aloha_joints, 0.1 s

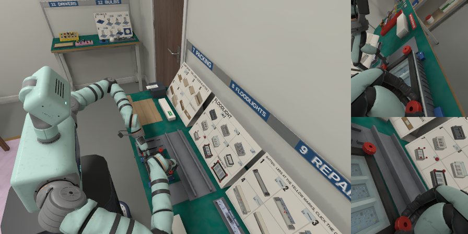R joints 61 48 -61 117 64 -84 80, 476 -74 58, -2 0 -100, 90 43 -1, 19, tips 12 24 104, 18 55 105, 3 55 105. L joints 70 62 -77 129 73 -52 34, 377 76 57, 1 1 -100, -36 93 1, 18, tips 13 -25 104, 18 -53 105, 3 -56 105. Torso joints 224. Base. Camera 268 -573 920, 30 68 -67, 93 -38 4
[1.228, 1.090, -1.352, 2.257, 1.276, -0.903, 0.590, 0.22, 0.013, -0.025, 0.104, 0.018, -0.053, 0.105, 0.003, -0.056, 0.105, 1.068, 0.844, -1.064, 2.047, 1.114, -1.461, 1.390, 0.23, 0.012, 0.024, 0.104, 0.018, 0.055, 0.105, 0.003, 0.055, 0.105, 0.224, 0.000, 0.000, 0.000]

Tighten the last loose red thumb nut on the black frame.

[1.316, 1.074, -1.411, 2.099, 1.813, -0.827, -0.213, 0.03, 0.013, -0.033, 0.102, 0.018, -0.050, 0.104, 0.003, -0.052, 0.104, 1.094, 0.702, -1.091, 2.033, 1.162, -1.962, 2.075, 0.05, 0.015, 0.034, 0.101, 0.017, 0.048, 0.103, 0.004, 0.052, 0.104, 0.224, 0.000, 0.000, 0.001]
